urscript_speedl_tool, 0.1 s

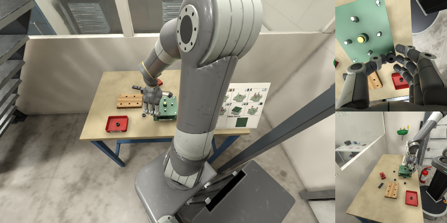R -76 645 469, -1 100 -3, -23 -3 -97, 23, tips 0 -24 175, 30 19 177, 0 23 178, -30 18 177. Base. Head -36 55. Camera 795, 0 82 57, 100 0 0

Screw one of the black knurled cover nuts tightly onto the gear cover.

speedl(in_tool([0.001, 0.000, 0.054, 0.00, 0.00, 0.00]), a=5)
rq_move(241)
set_thumb([0.000, 0.000, 0.000])
set_index([0.000, 0.000, 0.000])
set_middle([0.000, -0.012, -0.001])
set_ring([0.000, 0.000, 0.000])
set_base([0.000, 0.000, 0.00])
set_head([0.00, 0.00])
